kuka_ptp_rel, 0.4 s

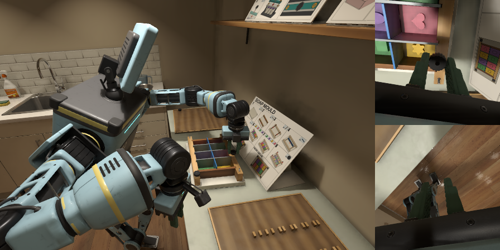R joints 152 69 -112 115 -73 96 59, 420 -360 201, 0 0 -100, -24 -97 0, 22. L joints 117 10 -84 63 89 -96 148, 598 50 127, -1 0 -100, 100 8 -1, 27. Torso joints 418. Base. Camera 519 -677 674, -15 86 -49, 99 15 -4

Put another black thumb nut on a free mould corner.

R: PTP_REL {A1 -0.01, A2 -0.14, A3 0.02, A4 -0.01, A5 0.04, A6 -0.01, A7 0.11}
L: PTP_REL {A1 -0.36, A2 -14.93, A3 0.34, A4 -22.00, A5 -2.30, A6 1.15, A7 14.84}
L: GRIP(0.0)
